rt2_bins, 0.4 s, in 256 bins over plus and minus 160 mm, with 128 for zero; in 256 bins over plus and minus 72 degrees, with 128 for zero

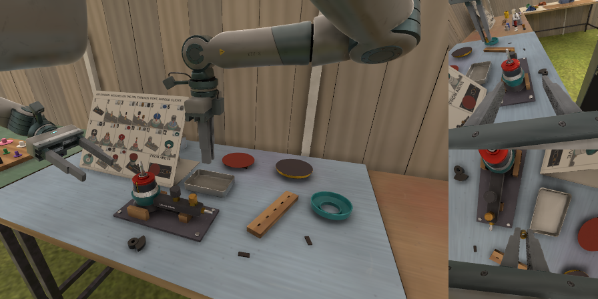R 400 -114 149, 1 0 -100, 100 8 1, 13. L 271 157 131, 0 -92 -40, -100 0 1, 78. Base. Camera -105 -379 431, 83 36 -42, 39 -92 -2

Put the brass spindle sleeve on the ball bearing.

0 98 176 144 129 128 128 236 128 128 128 128 128 128 100 128 128 128
